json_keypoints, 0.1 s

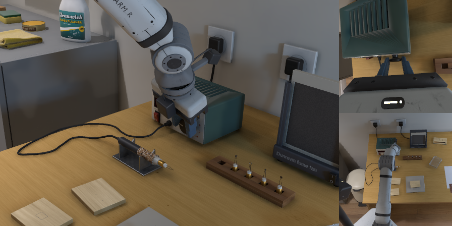R 587 503 42, 14 46 -88, 68 -69 -25, 33. Camera 556 -315 439, 0 91 -41, 100 1 3
{"arm": {"points": [569.6, 447.7, 146.9, 568.9, 521.5, 48.6, 605.0, 484.6, 35.1]}}

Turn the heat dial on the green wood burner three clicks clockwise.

{"arm": {"points": [581.7, 434.8, 141.1, 573.7, 517.0, 51.2, 602.6, 486.9, 32.7]}}
